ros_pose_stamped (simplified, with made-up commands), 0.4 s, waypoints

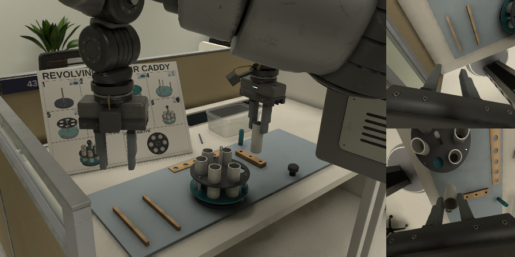R 420 -131 923, 0 0 -100, 99 -17 0, 29. L 450 270 956, 0 0 -100, -71 -71 0, 40. Base. Camera -41 581 1268, 64 -66 -39, -71 -70 3
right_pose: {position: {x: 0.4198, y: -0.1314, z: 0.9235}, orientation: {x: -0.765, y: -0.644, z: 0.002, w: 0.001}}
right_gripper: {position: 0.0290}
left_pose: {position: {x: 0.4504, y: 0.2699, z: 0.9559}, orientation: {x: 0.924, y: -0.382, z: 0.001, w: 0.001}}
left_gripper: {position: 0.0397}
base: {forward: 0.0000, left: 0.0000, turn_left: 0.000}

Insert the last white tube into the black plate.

right_pose: {position: {x: 0.4136, y: -0.0550, z: 0.9092}, orientation: {x: -0.765, y: -0.644, z: 0.000, w: 0.002}}
right_gripper: {position: 0.0212}
left_pose: {position: {x: 0.4502, y: 0.2702, z: 0.9558}, orientation: {x: 0.924, y: -0.382, z: 0.001, w: 0.001}}
